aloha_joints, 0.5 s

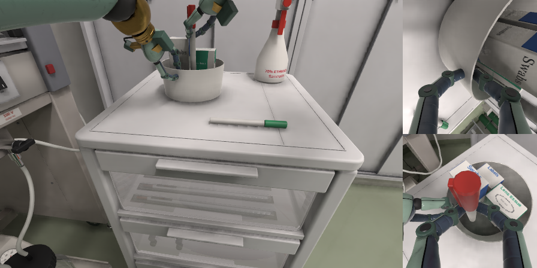R joints -31 98 30 120 -125 38 -42, 466 -303 797, 73 9 -68, 13 -99 0, 7, tips 0 -8 96, 0 10 96. L joints 79 -19 -72 46 -111 51 -8, 475 -266 728, 18 -64 -75, 34 -67 66, 4, tips 0 6 96, 0 -8 97. Torso joints 189. Camera 112 -56 838, 67 -51 -54, -60 -80 0
[1.375, -0.334, -1.263, 0.803, -1.941, 0.897, -0.148, 0.04, 0.000, 0.006, 0.096, 0.000, -0.008, 0.097, -0.533, 1.717, 0.525, 2.091, -2.177, 0.657, -0.740, 0.09, 0.000, -0.008, 0.096, 0.000, 0.010, 0.096, 0.189]

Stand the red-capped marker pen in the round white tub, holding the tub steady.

[1.374, -0.334, -1.263, 0.804, -1.942, 0.895, -0.148, 0.00, 0.000, 0.003, 0.095, 0.000, -0.005, 0.095, -0.740, 1.779, 0.528, 2.047, -2.458, 0.526, -0.482, 0.00, 0.000, -0.001, 0.094, 0.000, 0.000, 0.093, 0.189]
